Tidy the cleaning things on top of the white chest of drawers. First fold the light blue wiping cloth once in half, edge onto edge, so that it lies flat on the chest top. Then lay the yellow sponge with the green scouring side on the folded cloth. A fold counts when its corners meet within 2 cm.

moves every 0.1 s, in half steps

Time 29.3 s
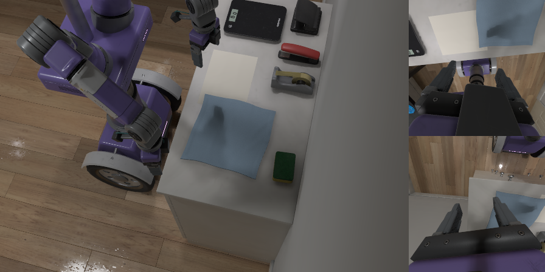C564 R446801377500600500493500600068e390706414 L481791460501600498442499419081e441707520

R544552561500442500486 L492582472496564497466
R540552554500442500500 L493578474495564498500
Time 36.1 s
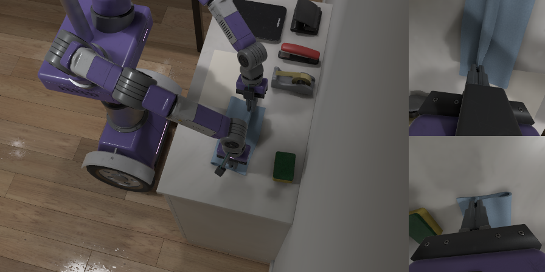C564 R500841387500600500405500532005e435749406 L518840438502596474406510532005e472756507

R510514497500500500500 L510514497
hold
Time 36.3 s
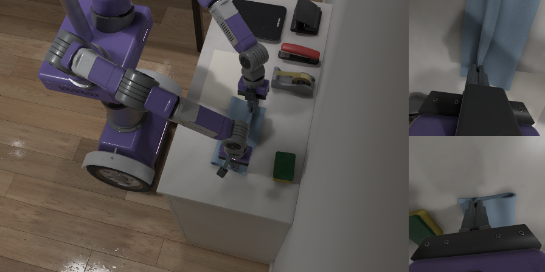C564 R501842387499600500405499532005e437751407 L519841437502596474406511532005e472759507

L500500500
hold
hold
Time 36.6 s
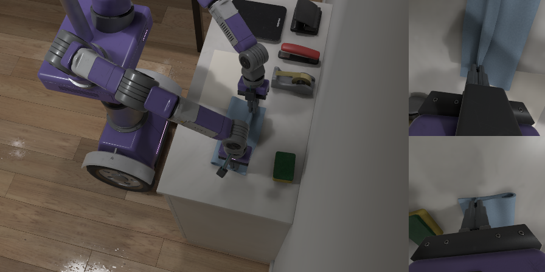C564 R501842387499600500405500532005e437751407 L519841437502596474406511532005e472759507

R500500500500500500537 L500500500500500500537
hold
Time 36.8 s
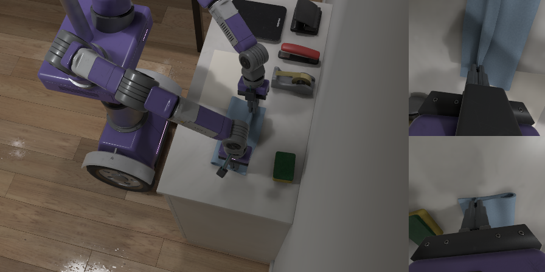C564 R501842387499600500405500532005e437751407 L519841437502596474406511532005e472759507

hold
hold
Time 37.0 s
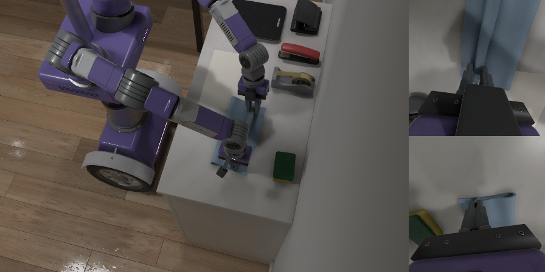C564 R501842387500600500405500532008e437751407 L519841437502596474406511532027e472759507

hold
hold
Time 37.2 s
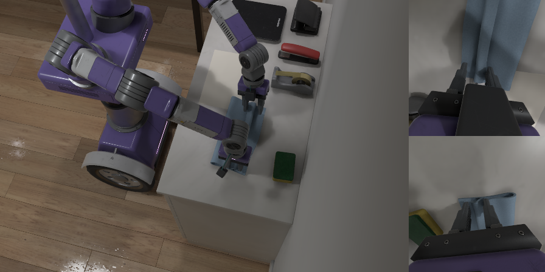C564 R501842387499600500405500532036e437751407 L519841437502596474406511532042e472759507

hold
hold
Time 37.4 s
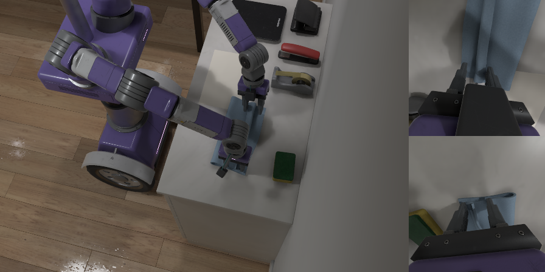C564 R501842387499600500405500532042e437751407 L519841437502596474406511532042e472759507

R502498499 L500498500
R507488496 L505488497
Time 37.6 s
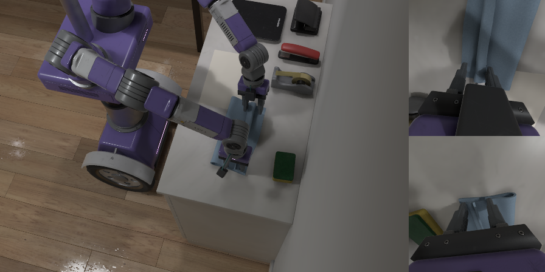C564 R501842387499600500405500532042e437751407 L519841437502596474406511532042e472759507

R512476496 L511476494
R510458497 L511458494
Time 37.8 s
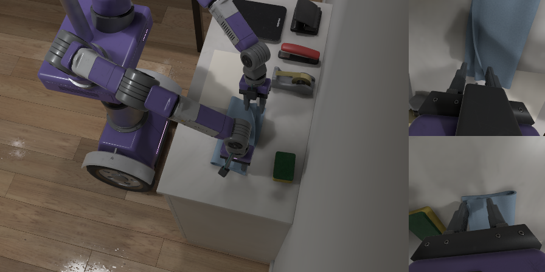C564 R503839386499600500405500532042e437751407 L520838437502596474406511532042e472759506

R506444499 L506444499
R502442499 L503442501
